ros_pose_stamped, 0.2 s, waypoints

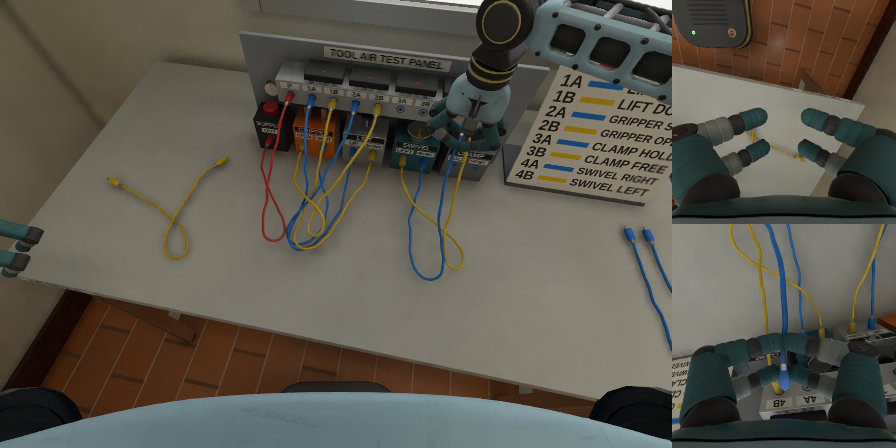R 527 -211 189, 1 -1 -100, 40 92 -1, 0, tips 19 -7 108, 19 6 108, -19 12 107, -19 -12 107. L 304 453 191, 0 0 -100, 0 100 0, 28, tips 19 22 109, 19 -22 109, -19 -22 109, -19 22 109. Base. Head 0 60. Camera 120 1 613, 50 0 -86, 0 -100 0
right_pose: {position: {x: 0.5269, y: -0.2106, z: 0.1891}, orientation: {x: 0.206, y: 0.979, z: -0.004, w: 0.006}}
right_gripper: {position: 0.0000}
right_thumb: {thumb_x: 0.0186, thumb_y: -0.0066, thumb_z: 0.1078}
right_index: {index_x: 0.0186, index_y: 0.0064, index_z: 0.1075}
right_middle: {middle_x: -0.0186, middle_y: 0.0116, middle_z: 0.1072}
right_ring: {ring_x: -0.0186, ring_y: -0.0117, ring_z: 0.1074}
left_pose: {position: {x: 0.3040, y: 0.4525, z: 0.1911}, orientation: {x: 0.001, y: 1.000, z: 0.000, w: 0.001}}
left_gripper: {position: 0.0283}
left_thumb: {thumb_x: 0.0185, thumb_y: 0.0223, thumb_z: 0.1091}
left_index: {index_x: 0.0186, index_y: -0.0222, index_z: 0.1090}
left_middle: {middle_x: -0.0186, middle_y: -0.0219, middle_z: 0.1088}
left_ring: {ring_x: -0.0186, ring_y: 0.0221, ring_z: 0.1092}
base: {forward: 0.0000, left: 0.0000, turn_left: 0.000}
head: {pan: -0.002, tilt: 1.040}

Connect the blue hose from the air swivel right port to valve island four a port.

right_pose: {position: {x: 0.5504, y: -0.1963, z: 0.1582}, orientation: {x: 0.111, y: 0.994, z: -0.002, w: 0.014}}
right_gripper: {position: 0.0002}
right_thumb: {thumb_x: 0.0186, thumb_y: 0.0013, thumb_z: 0.1006}
right_index: {index_x: 0.0186, index_y: -0.0063, index_z: 0.0966}
right_middle: {middle_x: -0.0186, middle_y: -0.0006, middle_z: 0.0977}
right_ring: {ring_x: -0.0186, ring_y: 0.0010, ring_z: 0.0977}
left_pose: {position: {x: 0.3040, y: 0.4523, z: 0.1911}, orientation: {x: 0.002, y: 1.000, z: -0.002, w: 0.003}}
left_gripper: {position: 0.0287}
left_thumb: {thumb_x: 0.0186, thumb_y: 0.0224, thumb_z: 0.1090}
left_index: {index_x: 0.0186, index_y: -0.0217, index_z: 0.1091}
left_middle: {middle_x: -0.0186, middle_y: -0.0218, middle_z: 0.1090}
left_ring: {ring_x: -0.0186, ring_y: 0.0220, ring_z: 0.1089}
base: {forward: -0.0004, left: -0.0009, turn_left: -0.001}
